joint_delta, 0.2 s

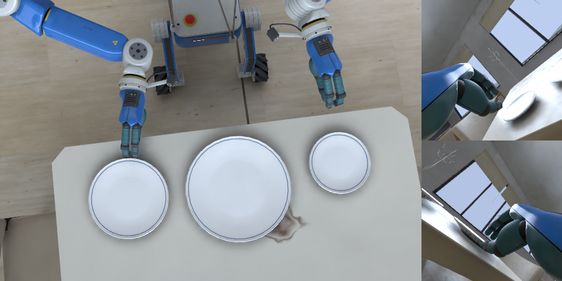R joints 29 56 -61 117 -45 -77 102, 605 -234 782, 82 -19 -55, 53 -13 84, 14, tips 15 32 124, 21 61 125, 4 61 125. L joints 13 47 -33 135 -32 -73 70, 558 219 852, 75 16 -64, -63 -13 -77, 14, tips 15 -32 124, 21 -61 125, 4 -61 125. Torso joints 455. Base. Camera 723 -72 1768, -12 2 -99, 13 99 1

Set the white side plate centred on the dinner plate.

R496496498490492504507501t500500500i500500500m500499500 L500500500500500500500501t500501500i500500500m500501500 B500500500
